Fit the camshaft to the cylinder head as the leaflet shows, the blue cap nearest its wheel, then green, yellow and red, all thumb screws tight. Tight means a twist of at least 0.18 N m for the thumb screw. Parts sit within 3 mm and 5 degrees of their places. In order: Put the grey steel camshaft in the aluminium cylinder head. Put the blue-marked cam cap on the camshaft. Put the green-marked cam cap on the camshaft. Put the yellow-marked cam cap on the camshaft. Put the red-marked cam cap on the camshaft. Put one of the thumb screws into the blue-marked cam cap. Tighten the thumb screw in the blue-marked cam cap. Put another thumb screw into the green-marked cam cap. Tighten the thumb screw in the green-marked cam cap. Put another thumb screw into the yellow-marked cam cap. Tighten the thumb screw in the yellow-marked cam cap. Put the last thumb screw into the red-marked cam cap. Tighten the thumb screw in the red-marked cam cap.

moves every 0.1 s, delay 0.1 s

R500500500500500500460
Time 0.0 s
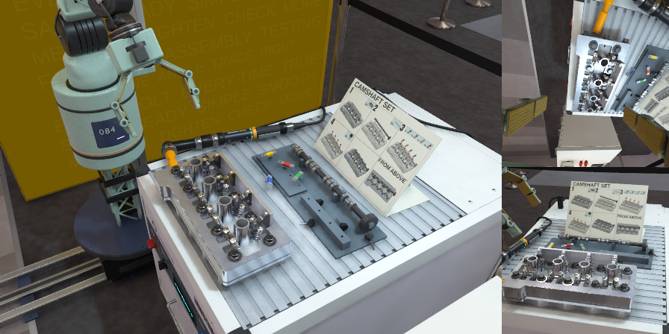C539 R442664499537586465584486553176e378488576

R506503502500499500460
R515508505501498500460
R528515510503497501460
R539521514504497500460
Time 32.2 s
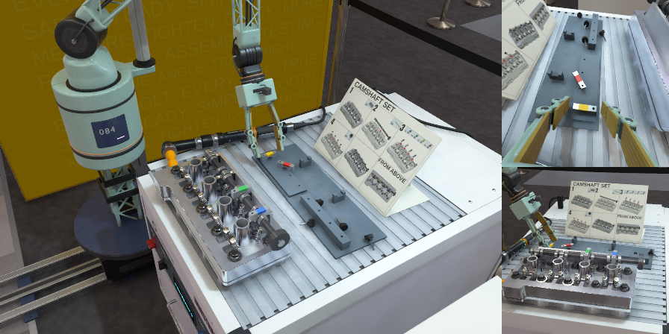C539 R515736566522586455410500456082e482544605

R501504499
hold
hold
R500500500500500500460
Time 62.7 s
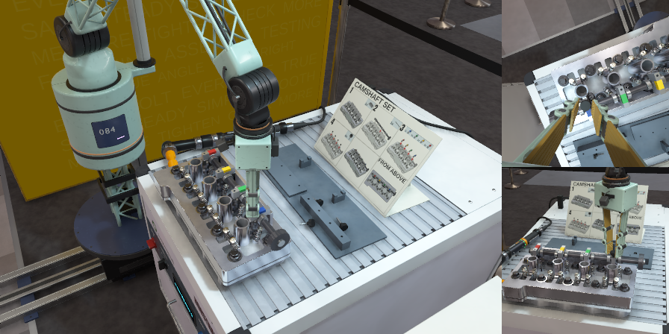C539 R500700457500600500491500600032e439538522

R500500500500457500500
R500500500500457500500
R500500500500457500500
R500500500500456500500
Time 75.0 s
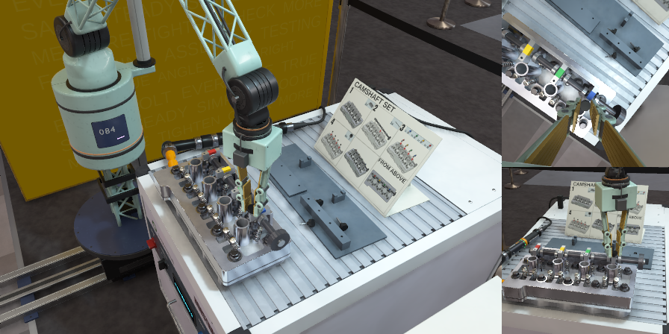C539 R500701457500600500581500441024e439538522

R500500500500544500500
R500500500500543500500
R500500500500543500500
R500500499500543500500
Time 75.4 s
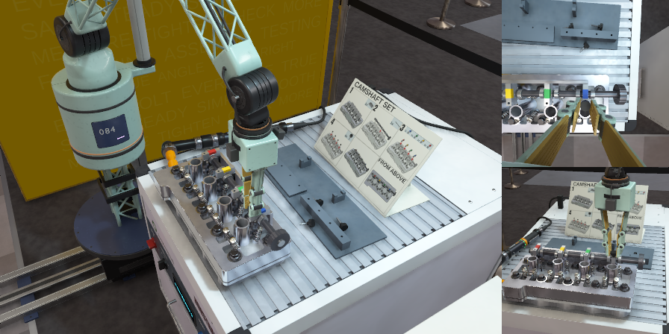C539 R500701457500600500538500407024e439538522

R500500499500544500500
R500500499500544500500
R500500500500544500500
R500500500500543500500
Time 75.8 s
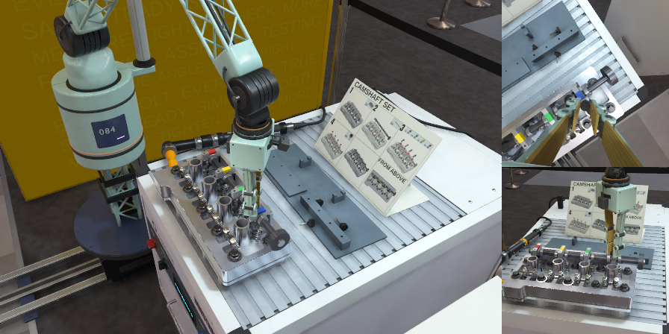C539 R500701457500600500476500403024e439538522

R500500499500543500500
R500500499500544500500
R500500499500544500500
R500500499500543500500
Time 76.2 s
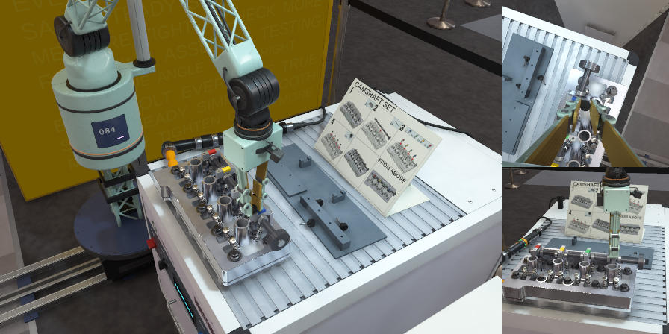C539 R500701457500600500419500441024e439539522

R500500499500543500500
R500501499499544500500
R500501499499544500500
R500502499500543500500
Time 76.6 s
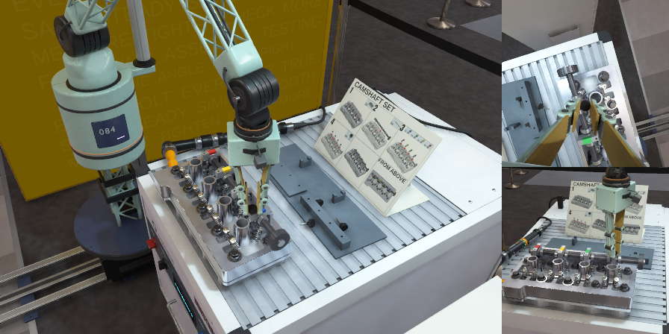C539 R500701457500600500400500500024e439539522

R500502499500543500500
R500502499500544500500
R500503499499544500500
R500503499500544500500
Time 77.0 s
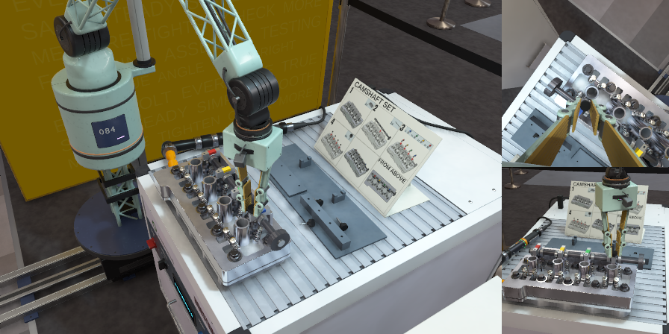C539 R500701457500600501419500559024e439539522

R500504499499543500500
R500504499500543500500
R500504500500543500500
R500504499500544500500
